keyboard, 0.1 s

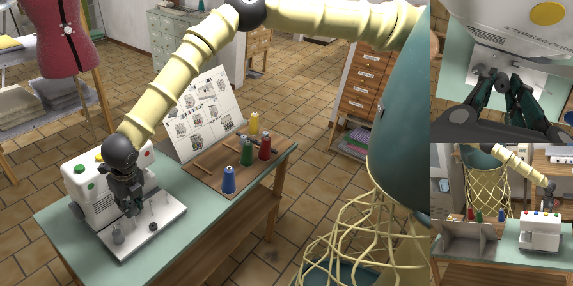R -249 656 558, -10 99 12, 68 -2 74, 28. Camera 794, 0 61 79, 100 0 0

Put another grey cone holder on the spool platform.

> f1 x9
